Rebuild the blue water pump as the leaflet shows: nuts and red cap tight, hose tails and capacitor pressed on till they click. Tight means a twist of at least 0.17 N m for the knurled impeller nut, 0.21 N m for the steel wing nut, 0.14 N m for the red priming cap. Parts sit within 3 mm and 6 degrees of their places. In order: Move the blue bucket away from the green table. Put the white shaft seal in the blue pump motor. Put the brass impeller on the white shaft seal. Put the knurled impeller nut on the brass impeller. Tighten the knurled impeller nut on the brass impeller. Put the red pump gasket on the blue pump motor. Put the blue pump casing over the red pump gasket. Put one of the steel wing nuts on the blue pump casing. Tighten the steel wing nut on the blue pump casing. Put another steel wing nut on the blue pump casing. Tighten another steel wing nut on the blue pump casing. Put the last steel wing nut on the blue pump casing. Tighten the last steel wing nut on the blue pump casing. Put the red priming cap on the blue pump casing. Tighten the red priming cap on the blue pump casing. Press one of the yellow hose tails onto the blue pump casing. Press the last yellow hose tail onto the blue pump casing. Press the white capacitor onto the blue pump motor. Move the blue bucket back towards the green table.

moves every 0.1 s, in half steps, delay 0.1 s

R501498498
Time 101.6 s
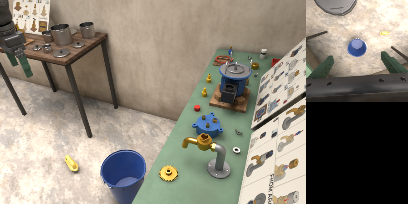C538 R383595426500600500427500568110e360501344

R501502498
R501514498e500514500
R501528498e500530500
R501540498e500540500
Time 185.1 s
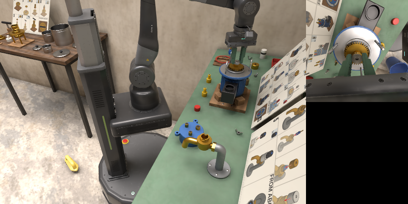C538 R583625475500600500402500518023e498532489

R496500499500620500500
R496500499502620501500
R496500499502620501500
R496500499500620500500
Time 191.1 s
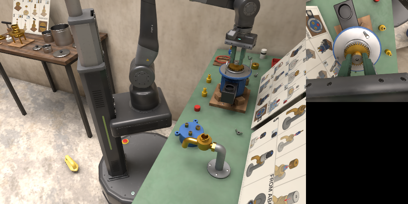C538 R583626475500600500434500575024e498532489

R498498499501618498500
R498498499500618500500
R498498499500616500500
R498498499500614500500
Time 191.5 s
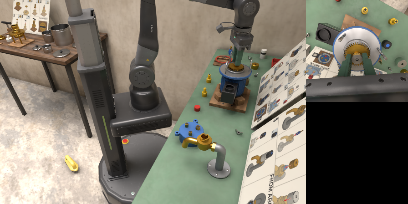C538 R583626475500600500516500599024e498532489

R498498499500614500500
R499498497500616500500
R499498497500616500500
R499498497500612500500
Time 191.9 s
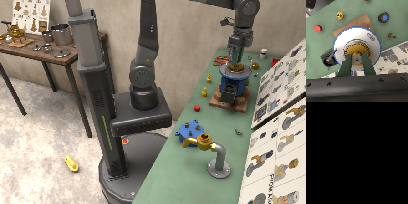C538 R583626475500600500585500553024e498532489

R499498497500588500500
R497498497500562500500
R496498499500552500500
R496498499500550500500
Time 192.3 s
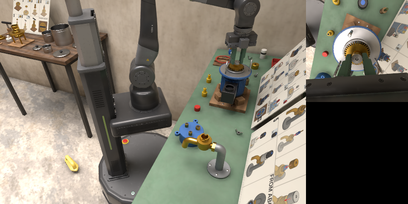C538 R583626475500600500600500496024e498532489

R498498499500548500500
R497498501500548500500
R497498501500550500500
R497498501500548500500
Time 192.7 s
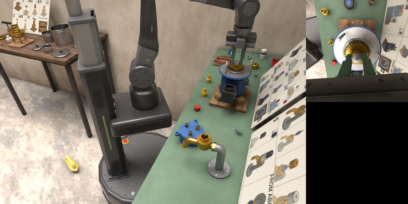C538 R583626475500600500592500461024e498532489

R498498499500538500500
R498498499500524500500
R498498499500518500500
R498498499500518500500
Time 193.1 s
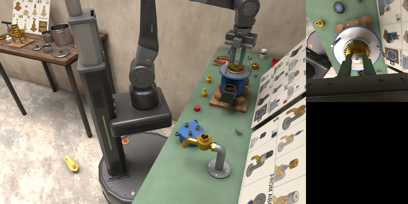C538 R583626475500600500580500440024e498532489

R498498499500518500500
R499498502500518500500
R499498502500530500500
R500498500500540500500
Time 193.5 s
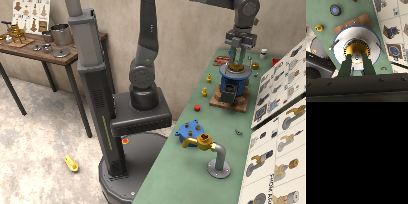C538 R583626475500600500571500429024e498532489

R498498499500528500500
hold
hold
R500498500500518500500
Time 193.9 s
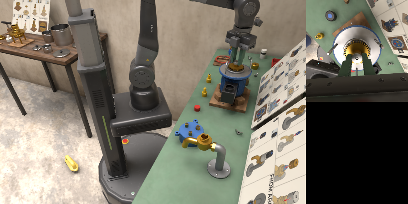C538 R583626475500600500559500419023e498532489

R500498500500534500500
R500498500500540500500
R500498500500542500500
R500498500498542499500
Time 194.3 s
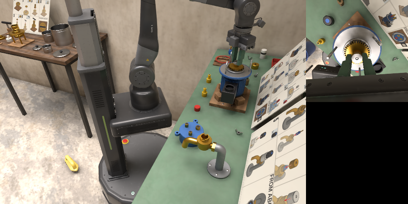C538 R583626475500600501539501408024e498532489

R498498499498540499500
R498498499500524500500
hold
R498500499500502500500
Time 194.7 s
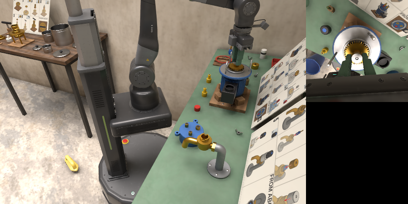C538 R583626475500600500518500402024e498532489

hold
hold
R498500499500500500515
R498500499500500500511
hold
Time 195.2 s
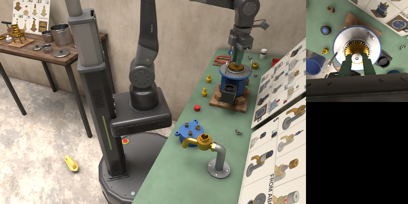C538 R583626475500600500517500402030e498532489

hold
R499496502
R499480502
R499460502
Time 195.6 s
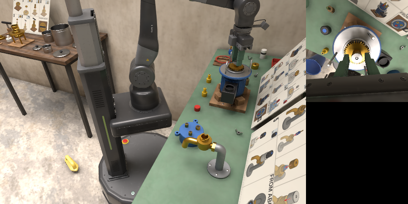C538 R583624475500600500517500402035e498532489

R500436506500490500500
R501422522500476500500
R507436555500452500500
R513466587500430500500
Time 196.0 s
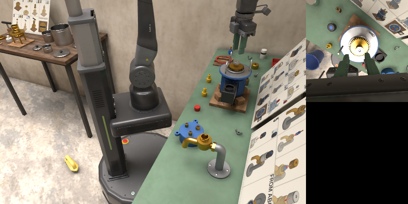C538 R583610480500600500536500407035e494531490

R515508600500418500500
R515536600500414500500
R513552599500412500500
R513556599502412501540
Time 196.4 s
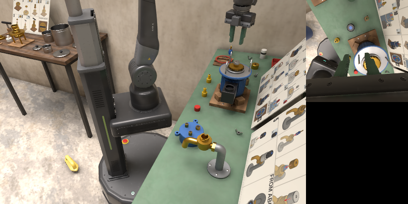C538 R587615502500600499584499446035e498532494

R511558599502412501540
R512562597502412501540
R510562596502412501540
R510560596503412499540
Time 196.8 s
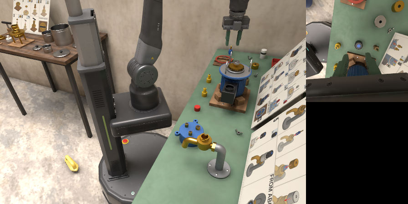C538 R590628523499600500600501509060e507535502

R512560597501412498540
R512560595500414500535
R512558595502414501500
R513554593502416501500
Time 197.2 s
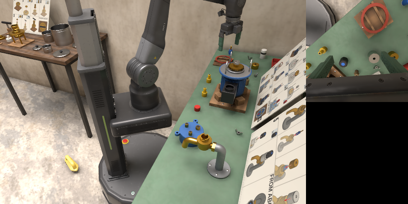C538 R593641544500600499573501568110e517540513

R512554590503428499500
R509554585503446499500
R506552563503470499500
R504550537500488500500
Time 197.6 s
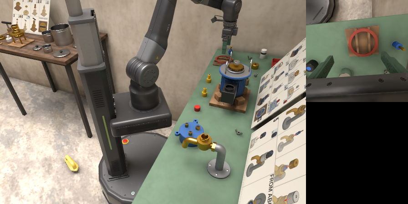C538 R595653562500600500540500592110e524547525

R501540515
R499528504
R499514497
hold
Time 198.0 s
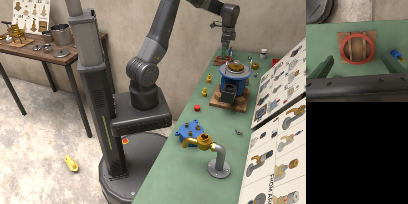C538 R595660564500600499538501592110e527550528

R499498497
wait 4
R499498497
hold
hold
R499510497
R499524497
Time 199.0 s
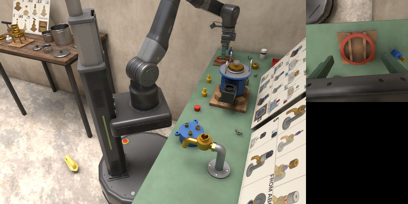C538 R596660564500600500539500592110e527550528

R498534499
R498538499
R498532499
R500520500
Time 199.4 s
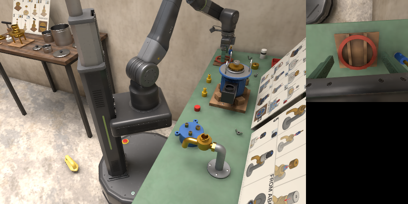C538 R595667564500600500539501592110e530552531

R500510500
hold
hold
R499498497500500500479
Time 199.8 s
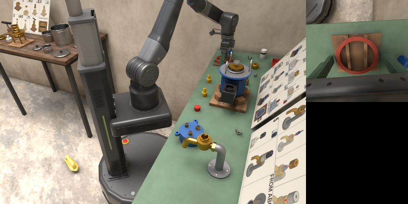C538 R596670564500600500539501592110e531553531

hold
R498498499
hold
hold
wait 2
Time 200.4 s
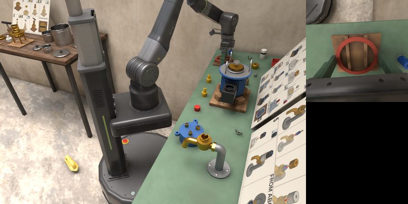C538 R596670564500600499539501592094e531553531

R499498497503500499493
R499498497503500499504
R499498497500500500500
hold
hold
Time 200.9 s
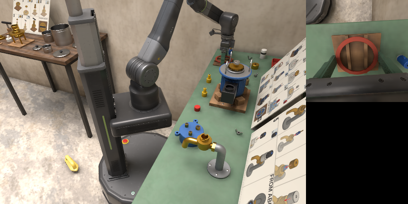C538 R596670564500600500538500592094e531553531

hold
hold
R498482499
R498462499
R497438495
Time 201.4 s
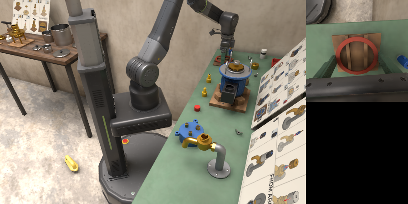C538 R596667564500600500538500592094e529552530

R498420487
R495406465
R491402438
R488414418
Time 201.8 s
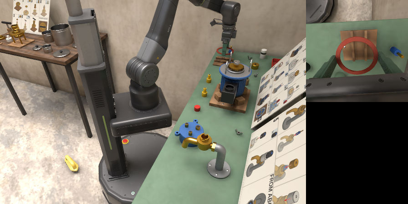C538 R595650559500600500539500592094e521544521

R488428405
R487436401500502500500
R486436398
R483438395497502501500
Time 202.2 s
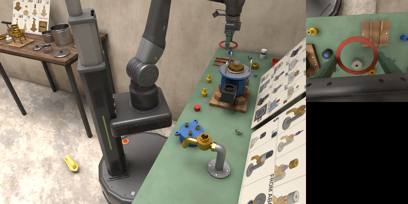C538 R592634539500600501539499592094e511537507

R481438392497502501500
R483438393
R485438394
R485440394
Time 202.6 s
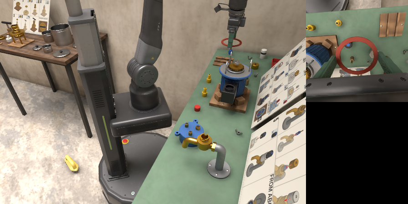C538 R589621516500600501540499592094e501533497

R488440392498502499500
R490440393
R487448394
R486482396499502502500
